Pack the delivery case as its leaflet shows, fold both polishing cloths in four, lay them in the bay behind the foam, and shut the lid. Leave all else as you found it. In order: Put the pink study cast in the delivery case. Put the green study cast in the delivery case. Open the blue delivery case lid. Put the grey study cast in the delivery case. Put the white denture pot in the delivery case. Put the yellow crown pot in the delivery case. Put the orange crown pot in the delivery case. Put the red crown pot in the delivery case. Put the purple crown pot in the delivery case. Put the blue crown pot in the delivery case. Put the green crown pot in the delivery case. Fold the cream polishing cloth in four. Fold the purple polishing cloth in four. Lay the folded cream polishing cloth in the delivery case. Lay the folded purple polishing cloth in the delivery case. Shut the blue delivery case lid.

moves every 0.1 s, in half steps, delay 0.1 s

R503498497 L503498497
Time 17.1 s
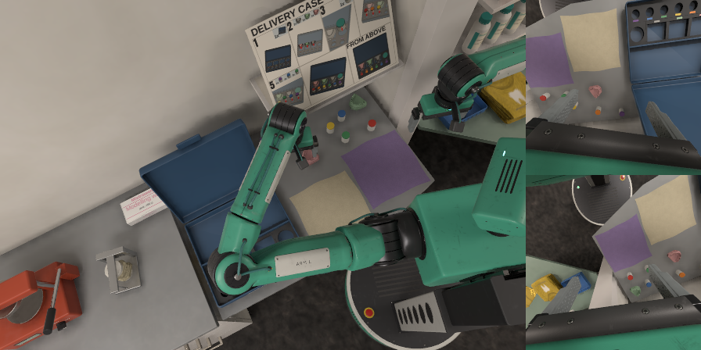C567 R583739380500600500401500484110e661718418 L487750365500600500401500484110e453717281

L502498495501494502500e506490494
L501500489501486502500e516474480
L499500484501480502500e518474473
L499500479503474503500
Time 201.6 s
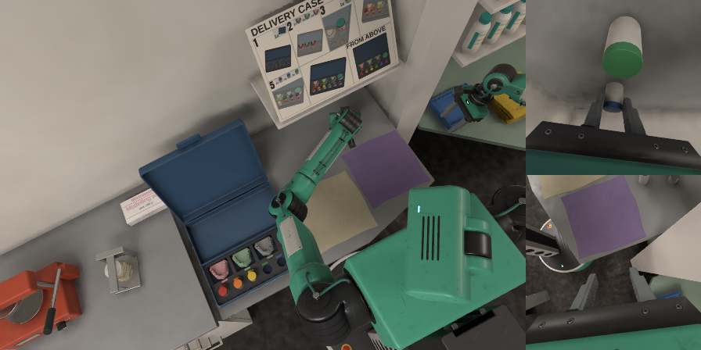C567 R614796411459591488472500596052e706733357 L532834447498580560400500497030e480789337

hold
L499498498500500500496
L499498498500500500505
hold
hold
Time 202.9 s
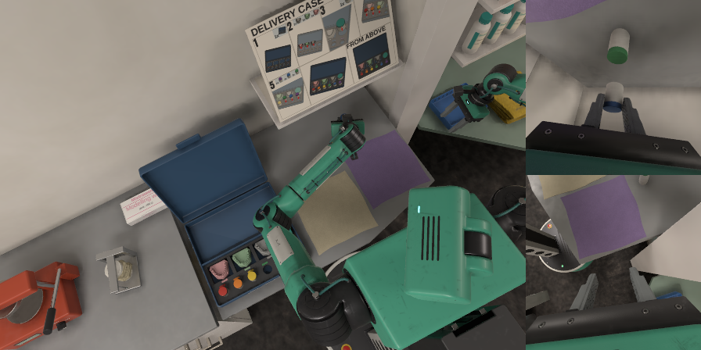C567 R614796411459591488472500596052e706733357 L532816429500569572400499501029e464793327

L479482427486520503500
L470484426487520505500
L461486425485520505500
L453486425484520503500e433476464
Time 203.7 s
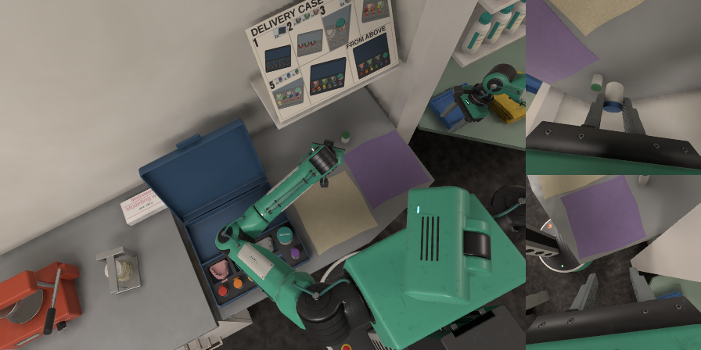C567 R614796411459591488472500596052e706733357 L515810399514582556405496530029e439786311

L439492422486520503500
L440494424486520503500
L440496424484522503500
L443498420485522505500
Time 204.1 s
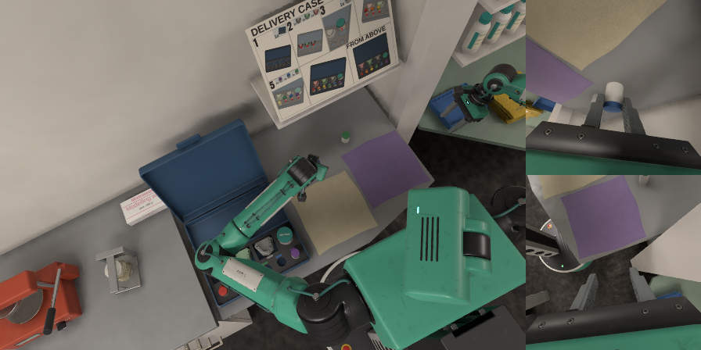C567 R614796411459591488472500596052e706733357 L502809382520587544410498544029e425780297

L451498420489520504500
L455498420492520501500e459464423
L457498420497520497500
L457498418502518495500
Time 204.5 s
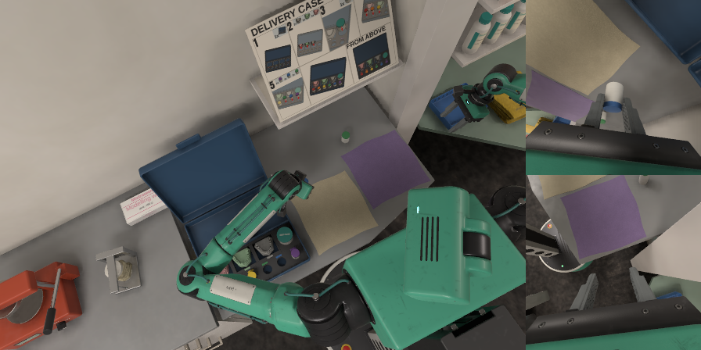C567 R614796411459591488472500596052e706732357 L490809362526590534420500559029e413771275

L456500416504518494500
L455500414506518494500
L457502413506516494500
L460504414504516494500
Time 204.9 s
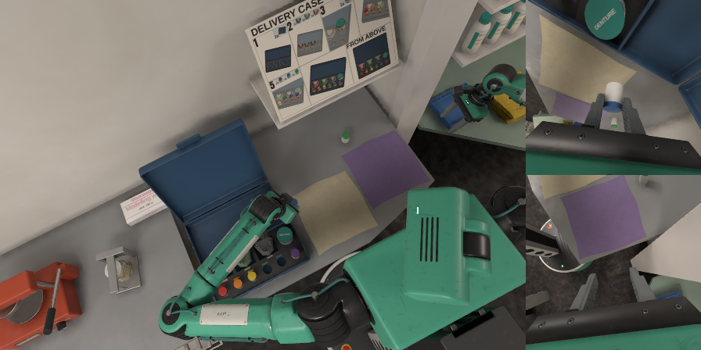C567 R614796411459591488472500596052e706732357 L482809346533588534427501569029e409764255

L464506415504518494500
L467506416504518494500
L472506421504518494500
L478508423506518494500
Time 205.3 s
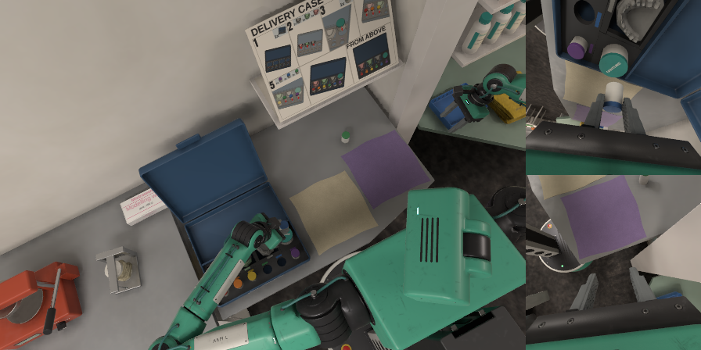C567 R614796411459591488472500596052e706733357 L474810327541585533437501578029e409749230

L483510426506518494500
L488514430504518494500
L495532436502512495500
L498548446502504495500
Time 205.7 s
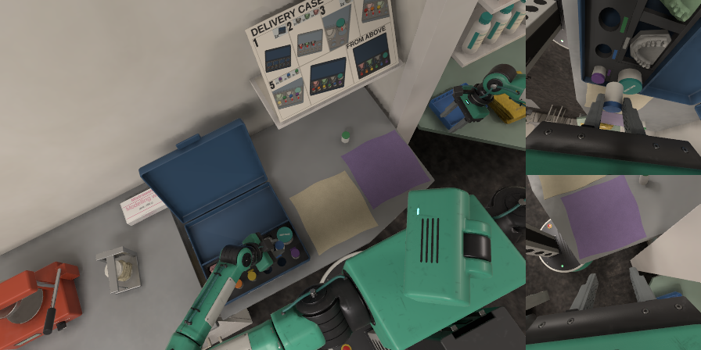C567 R614796411459591488472500596052e706733357 L470814311549582530448500585029e413734215

L498548458503500497500
L499538473501500497500
L501520485
L502504495500500500500
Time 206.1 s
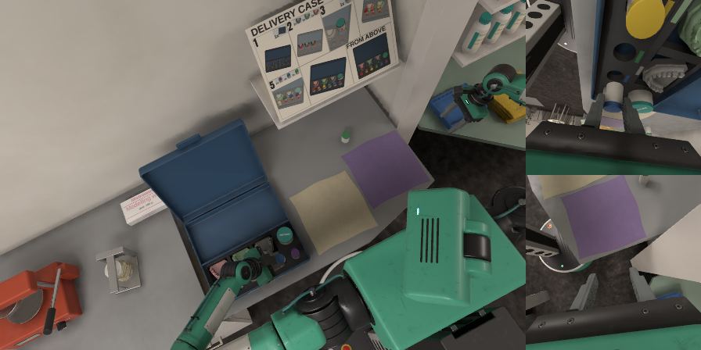C567 R614796411459591488472500596052e706733357 L470823304552580531448500586029e415730212

hold
hold
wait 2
L502500499
hold
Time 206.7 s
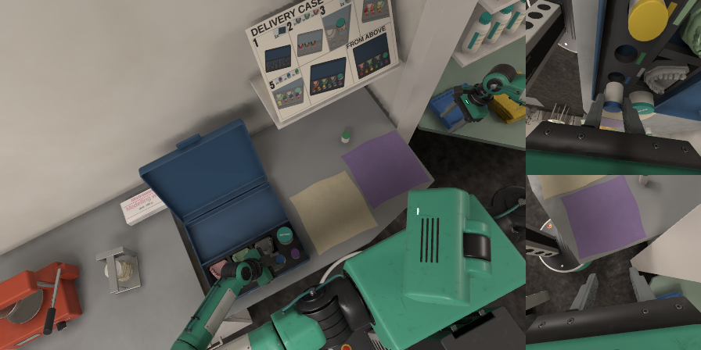C567 R614796411459591488472500596052e706733357 L470823304552580531448500585029e415730212

hold
hold
L501500497
L499506498
L499510498
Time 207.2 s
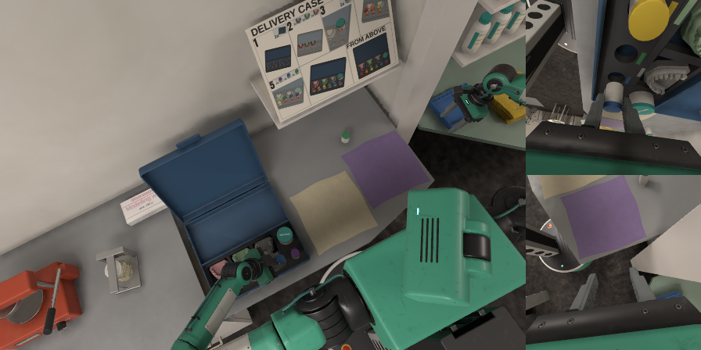C567 R614796411459591488472500596052e706733357 L470824304552580531448500585029e414731213

L499510498
L499510496
L499510496
L499508498
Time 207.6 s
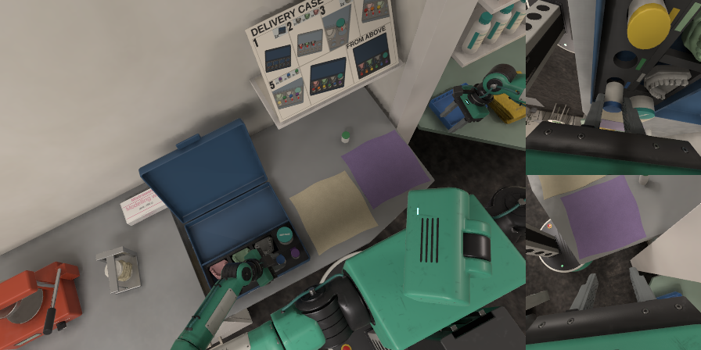C567 R614796411459591488472500596052e706733357 L470826304552580531448500586029e414732213

L500508500
L501510497
L501510497
L499510498
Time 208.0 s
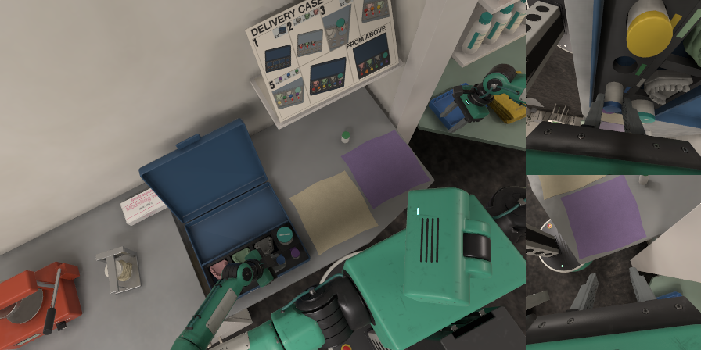C567 R614796411459591488472500596052e706733357 L470829304552580531448500586029e414734214

L499510498
L499510498
L499510498
L500508500
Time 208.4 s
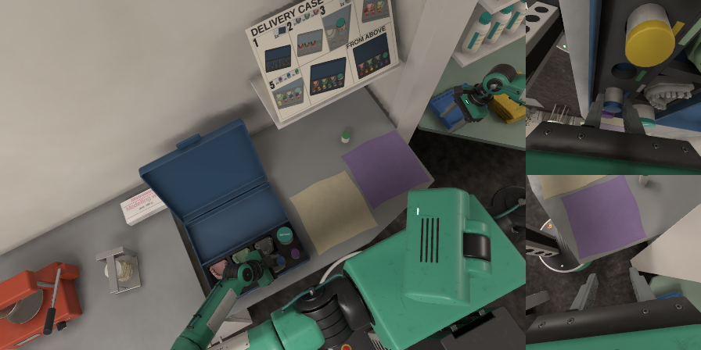C567 R614796411459591488472500596052e706733357 L470831304552580531448500585029e413735215

hold
L501498497
hold
hold
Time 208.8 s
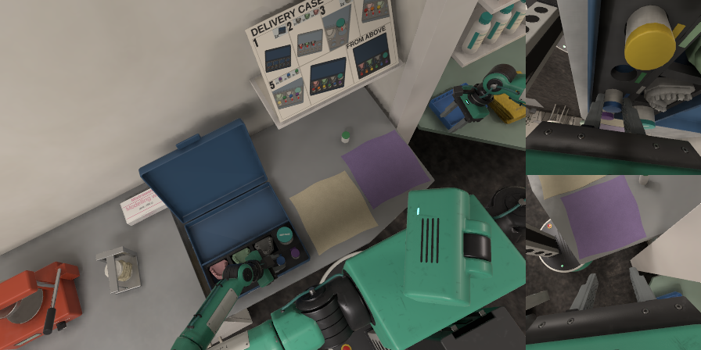C567 R614796411459591488472500596052e706733357 L470832304552580531448500585029e413736215

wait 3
L499500498500500500514
L499500498500500500506
hold
hold
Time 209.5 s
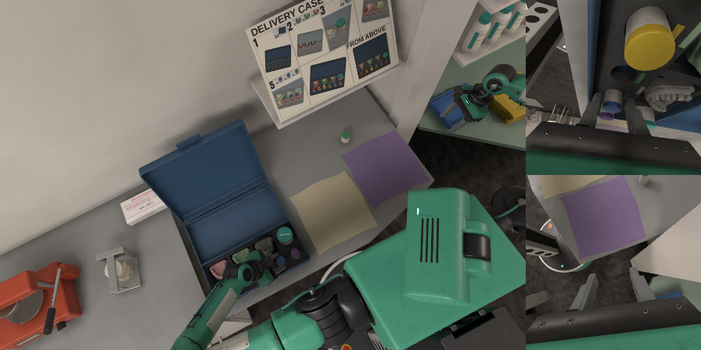C567 R614796411459591488472500596052e706733357 L470832304552580531448500585035e413736215

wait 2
L496476495
L492452494501500502504
L494438508499500504500
L498434526498500505505
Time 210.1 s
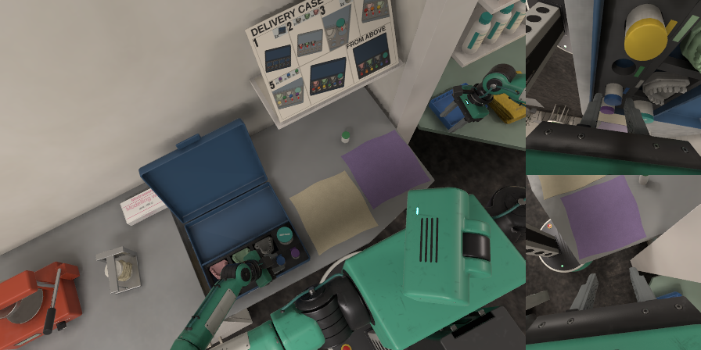C567 R614796411459591488472500596052e706733357 L469825303551580531448500585039e415730212

L502442554496500506500
L507452574496498506500
L509468580496492506500
L512482576496486506500
